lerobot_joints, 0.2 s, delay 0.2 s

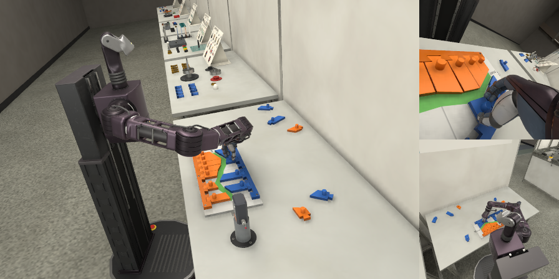R joints 81 24 -96 78 122 -71 -83, 459 -3 28, -1 1 -100, -61 79 1, 30, tips 13 18 104, 20 60 105, 6 60 104, -8 33 54, -18 33 47. Torso joints 610. Base. Camera 604 -1201 773, -16 87 -47, 99 11 -13
{"j1.pos": 80.7, "j2.pos": 24.4, "j3.pos": -96.2, "j4.pos": 78.2, "j5.pos": 121.8, "j6.pos": -70.6, "j7.pos": -83.3, "grip.pos": 37, "thumb_x.pos": 12.8, "thumb_y.pos": 18.0, "thumb_z.pos": 104.4, "index_x.pos": 20.2, "index_y.pos": 60.5, "index_z.pos": 105.3, "middle_x.pos": 5.8, "middle_y.pos": 59.8, "middle_z.pos": 104.3, "ring_x.pos": -7.9, "ring_y.pos": 33.4, "ring_z.pos": 53.8, "little_x.pos": -17.7, "little_y.pos": 32.5, "little_z.pos": 47.5, "t1.pos": 609.7, "forward.pos": 0.0, "left.pos": 0.0, "turn_left.pos": 0.0}

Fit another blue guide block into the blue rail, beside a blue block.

{"j1.pos": 82.7, "j2.pos": 24.7, "j3.pos": -95.2, "j4.pos": 80.3, "j5.pos": 122.3, "j6.pos": -71.5, "j7.pos": -80.7, "grip.pos": 39, "thumb_x.pos": 12.8, "thumb_y.pos": 17.6, "thumb_z.pos": 104.4, "index_x.pos": 20.2, "index_y.pos": 60.9, "index_z.pos": 105.3, "middle_x.pos": 5.6, "middle_y.pos": 64.5, "middle_z.pos": 105.4, "ring_x.pos": -7.9, "ring_y.pos": 33.4, "ring_z.pos": 55.4, "little_x.pos": -17.7, "little_y.pos": 32.5, "little_z.pos": 49.7, "t1.pos": 609.7, "forward.pos": 0.0, "left.pos": 0.3, "turn_left.pos": 0.0}
